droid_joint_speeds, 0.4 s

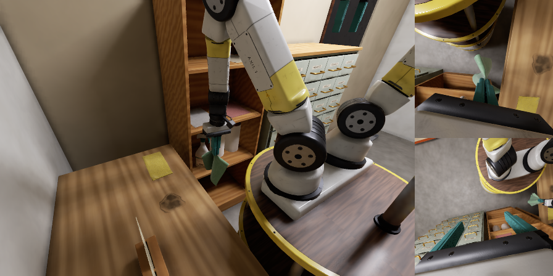R joints -27 -23 -23 91 -19 111 -1, 296 -299 1350, 0 0 -100, 0 100 0, 110. L joints 35 22 32 140 -49 30 32, 406 206 875, 0 2 -100, 12 99 2, 2. Camera -147 581 1363, 73 -44 -53, -51 -86 1

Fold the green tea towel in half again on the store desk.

[0.00, 0.00, 0.00, 0.00, 0.00, 0.00, 0.00, 0.00, -0.38, 0.35, -0.70, 0.02, -1.16, -0.15, 1.18, 0.97]
